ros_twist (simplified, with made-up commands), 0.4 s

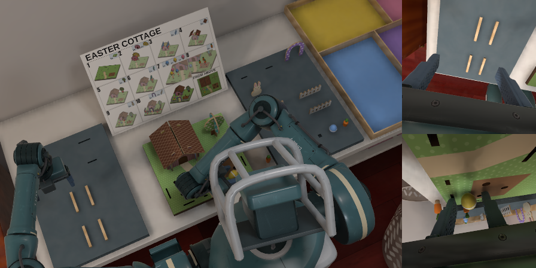R 356 -72 35, 17 -71 -68, 97 23 0, 40. L 451 419 216, 0 0 -100, 1 -100 0, 90. Base. Camera -272 242 1614, 45 -16 -88, -41 -91 -4

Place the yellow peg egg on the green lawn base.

right_twist: {linear: {x: 0.003, y: -0.009, z: -0.005}, angular: {x: 0.00, y: 0.00, z: 0.00}}
right_gripper: {position: 0.040}
left_twist: {linear: {x: 0.000, y: 0.000, z: 0.000}, angular: {x: 0.00, y: 0.00, z: 0.00}}
left_gripper: {position: 0.090}
cmd_vel: {linear: {x: 0.000, y: 0.000}, angular: {z: 0.000}}
